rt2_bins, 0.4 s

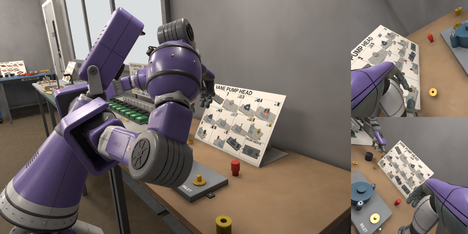R 332 -300 322, 0 0 -100, 91 42 0, 52, tips 15 13 124, 23 80 125, 6 81 125, -10 40 66. L 563 181 139, 0 -1 -100, -46 89 -1, 13, tips 18 -27 107, 18 -67 108, 7 -44 74, -10 -40 66. Base. Camera -54 -909 517, 43 85 -30, 88 -47 -7

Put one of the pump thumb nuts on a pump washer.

0 128 128 128 128 128 128 115 128 128 128 128 128 128 128 128 128 128 128 128 188 179 128 129 128 185 220 128 128 128 128 128 128 128 128 128 128 128 128 128 128 128
